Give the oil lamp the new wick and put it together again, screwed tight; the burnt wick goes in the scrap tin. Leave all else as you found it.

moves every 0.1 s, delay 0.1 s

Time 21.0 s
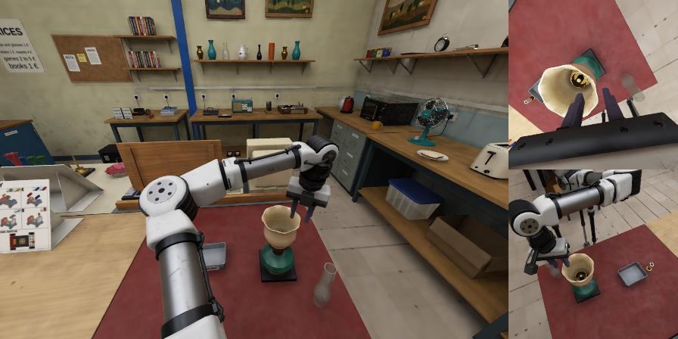C529 R538604357490599503594511469034e461560323

R499521500
R499522501
R499521501
R499522500e497508500
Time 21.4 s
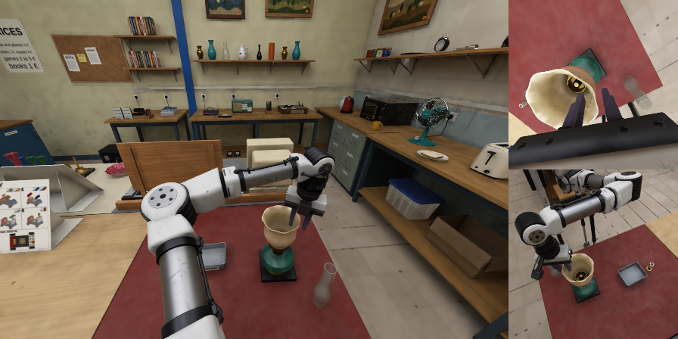C529 R538613357490599503594511469031e460564323

R498522500501501500500
R498518501
R498512501500500500503
R499506500
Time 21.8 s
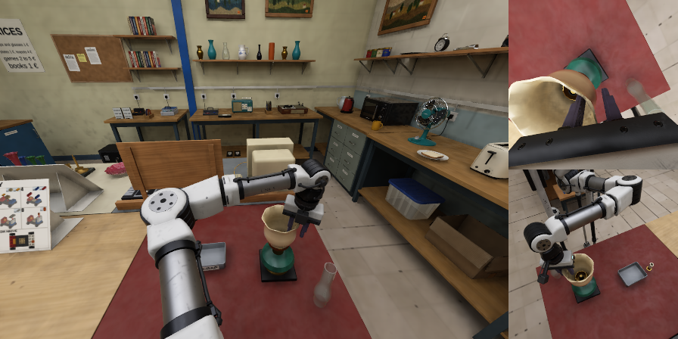C529 R537621358490599504594511468034e459568323

R500502500500500500496
hold
hold
hold
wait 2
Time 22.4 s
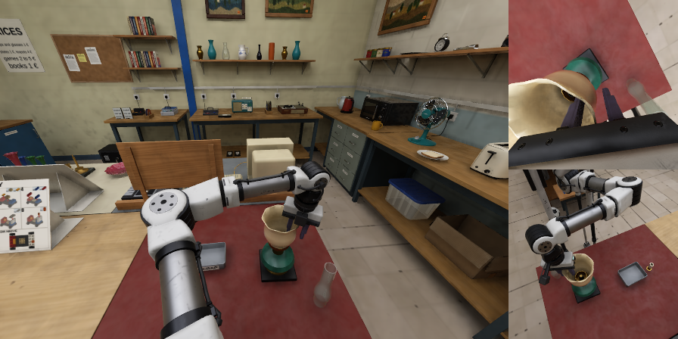C529 R537622358489599504594511468034e458569324

hold
hold
R500500500500500500496
hold
R500500500500500500496
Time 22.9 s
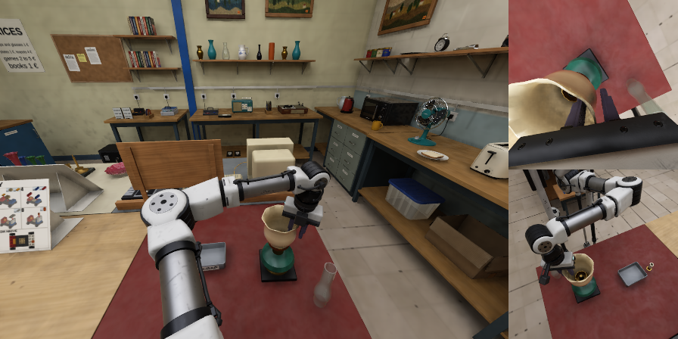C529 R537622358490599504594511468026e458569324

hold
R500500500500500500496
hold
R500500500500500500496
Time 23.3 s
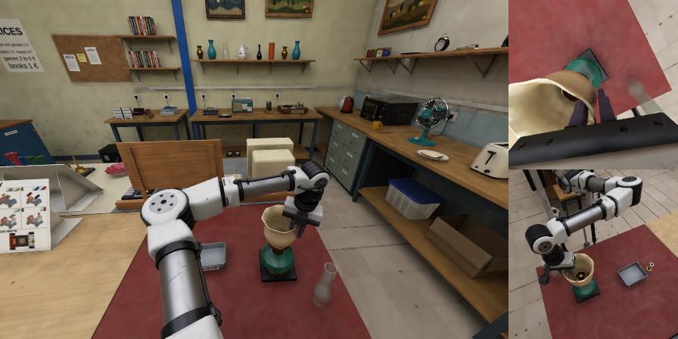C529 R537622358490599504594511468018e458569324

hold
R500500500500500500496
hold
R500500500500500500497
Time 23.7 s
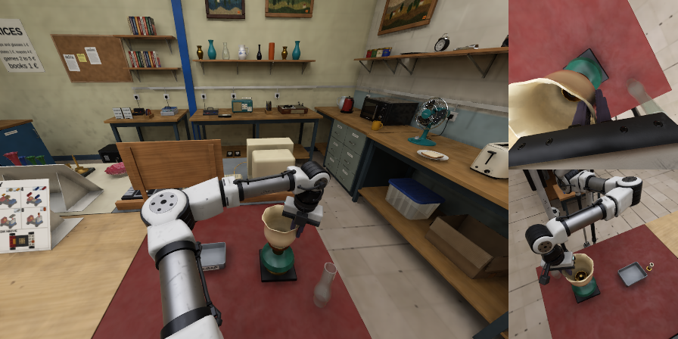C529 R537622358489599504594511468011e458569324

hold
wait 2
R500499500500500500497
R500497500
R500495501
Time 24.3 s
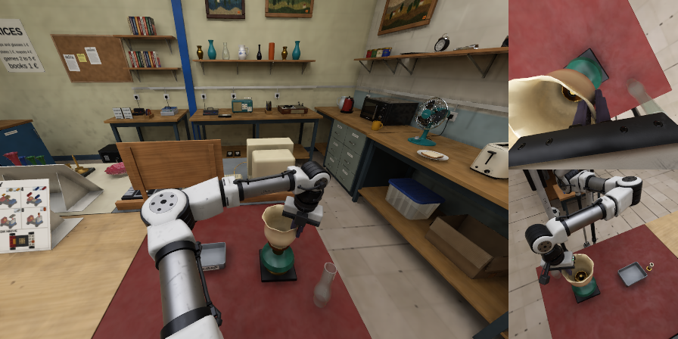C529 R537622358489599504594511468009e458569324

R500493501
R501491500
R500490500
R499486500
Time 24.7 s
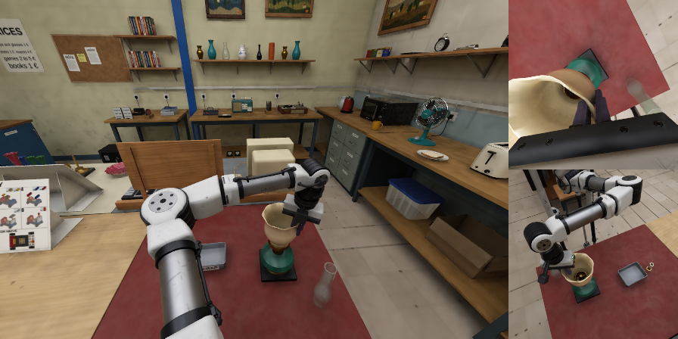C529 R537619358490599504594511468009e459568323

R499481500e502488498
R500479500
R500481500
R500484500
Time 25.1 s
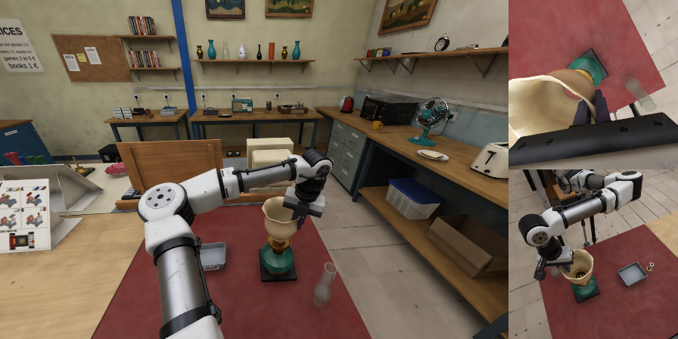C529 R536612358490599504594511468009e459564323

R499488499
R499493499
hold
hold
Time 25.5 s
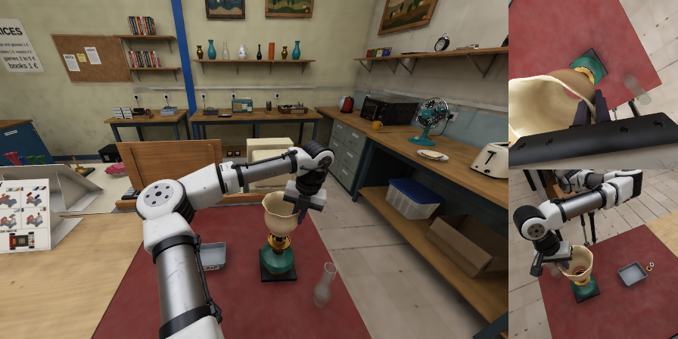C529 R536607357490599504594511468009e459562322

hold
R493499495
R485499489
R477499483e477498485
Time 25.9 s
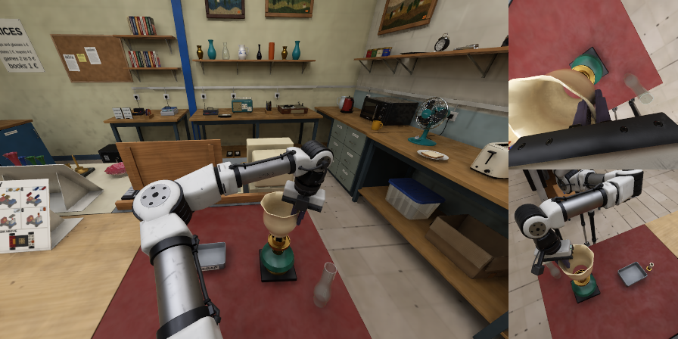C529 R533607355490599504594511468009e456562320

R473500479e472488477
R469500478501500501500e470482472
R468500479
R469500479e471499473
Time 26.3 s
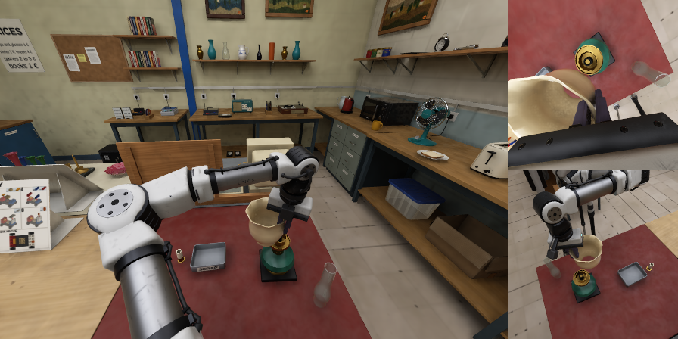C529 R522607347489599505594512468009e447558313

R470501479500500500500
R471501478
R471502478e475504471
R472507479
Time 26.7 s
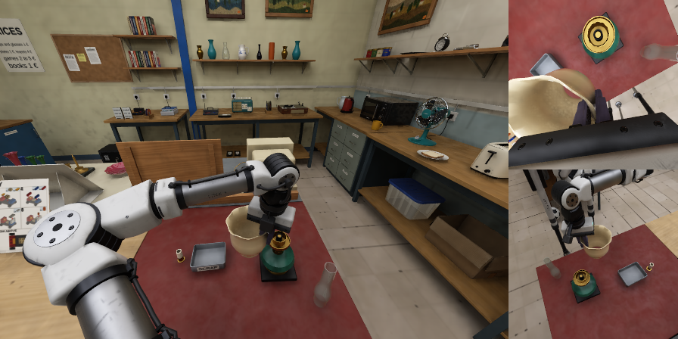C529 R509608338490599505594512468009e434559301

R474513480
R475518482
R474520483e480513471
R474521482
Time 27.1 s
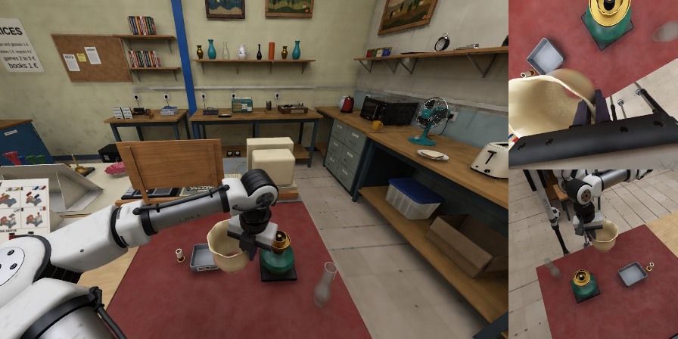C529 R496615329490599505594511468009e422565285

R475521481
R476522482
R477522483
R478522484
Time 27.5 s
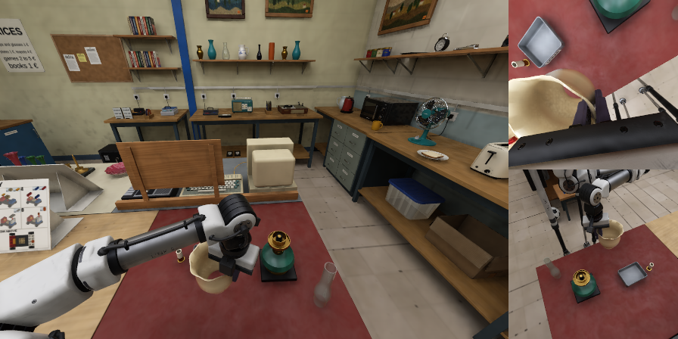C529 R486625321490599505594511468009e415573270

R479522485e490513467
R484524489
R490525493
R495524496
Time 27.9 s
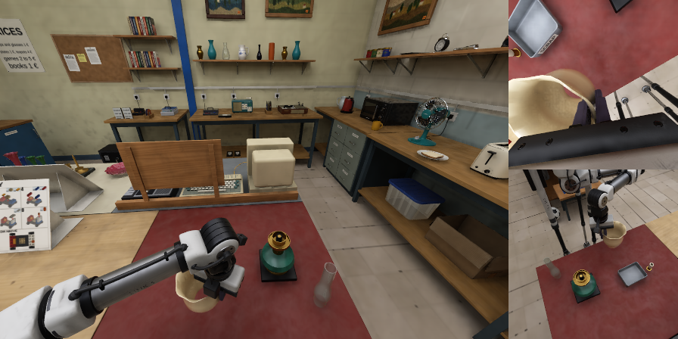C529 R479635316490599505594511468009e412578261

R498523498
R500523499
R501523499
R501523500
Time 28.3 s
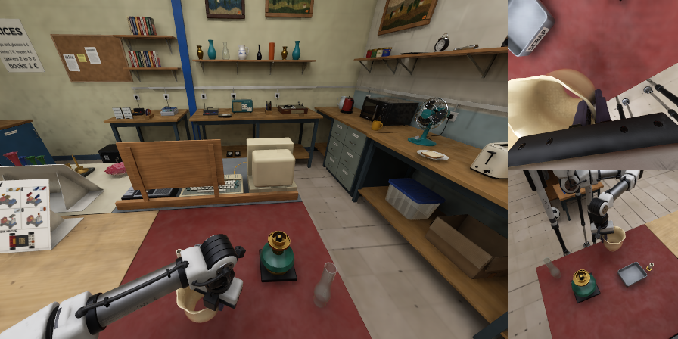C529 R478647315489599505594512468009e412586259

R500521501
R500514501e500504501
R500508500
R500505499
